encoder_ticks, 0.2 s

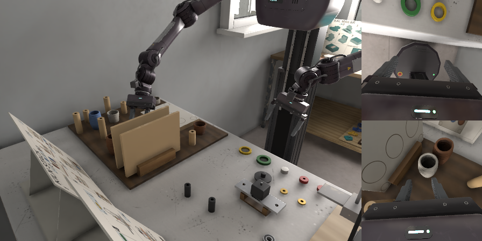R joints 48 41 -76 54 -26 7 56, 641 -267 791, 51 38 -77, 59 -80 0, 46. L joints -42 32 -27 124 -4 -56 49, 214 115 789, 22 -19 -96, 5 -98 20, 110. Torso joints 817. Base. Camera 1106 540 1322, -57 -66 -49, -75 66 -1
2591,2515,1185,2666,1758,2125,2683,46,1570,2410,1739,3459,2002,1407,2604,110,817,0,0,2048

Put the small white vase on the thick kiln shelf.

2594,2509,1203,2680,1756,2077,2718,76,1570,2410,1739,3459,2003,1408,2604,110,817,0,0,2048
